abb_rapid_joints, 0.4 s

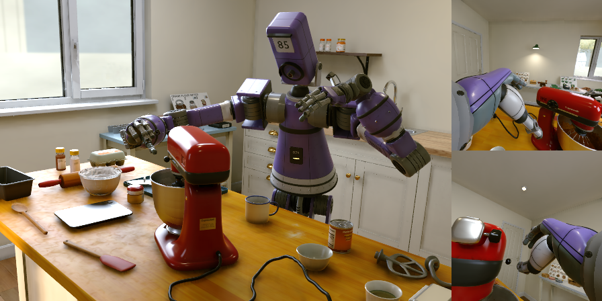R joints 83 60 -63 67 8 41 96, 641 -290 292, 50 78 -36, 52 6 85, 41, tips 15 18 124, 23 75 125, 6 75 125, -10 41 66. L joints 75 48 -18 132 56 -76 73, 478 116 401, 41 -66 -63, -89 -13 -43, 96, tips 15 12 123, 21 -106 124, 4 -106 125, -13 -107 122. Torso joints 487. Base. Camera 1748 428 587, -89 -38 -23, -40 92 3
T_ROB_R: MoveAbsJ [82.7,59.9,-62.8,66.5,7.5,41.3,95.9], vmax, fine, tool0;
T_ROB_R: g_MoveTo 41.4;
T_ROB_R: Set_thumb [15.3,18.4,124.2];
T_ROB_R: Set_index [23.4,74.7,124.9];
T_ROB_R: Set_middle [6.1,74.8,125.1];
T_ROB_R: Set_ring [-9.8,40.5,65.7];
T_ROB_L: MoveAbsJ [75.0,47.7,-17.9,132.4,55.8,-76.2,72.8], vmax, fine, tool0;
T_ROB_L: g_MoveTo 96.0;
T_ROB_L: Set_thumb [15.1,12.0,123.1];
T_ROB_L: Set_index [21.1,-105.6,124.2];
T_ROB_L: Set_middle [4.0,-106.2,125.3];
T_ROB_L: Set_ring [-12.6,-106.9,121.5];
Set_torso [486.8];
Set_base [0.0,0.0,0.0];

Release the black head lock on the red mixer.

T_ROB_R: MoveAbsJ [84.3,54.1,-62.7,57.6,4.4,51.0,91.7], vmax, fine, tool0;
T_ROB_R: g_MoveTo 44.3;
T_ROB_R: Set_thumb [15.3,17.1,124.6];
T_ROB_R: Set_index [23.5,76.3,125.3];
T_ROB_R: Set_middle [6.0,75.9,125.7];
T_ROB_R: Set_ring [-9.8,40.6,65.7];
T_ROB_L: MoveAbsJ [74.9,47.7,-17.9,132.3,55.8,-76.1,72.8], vmax, fine, tool0;
Set_base [-0.1,0.0,0.0];
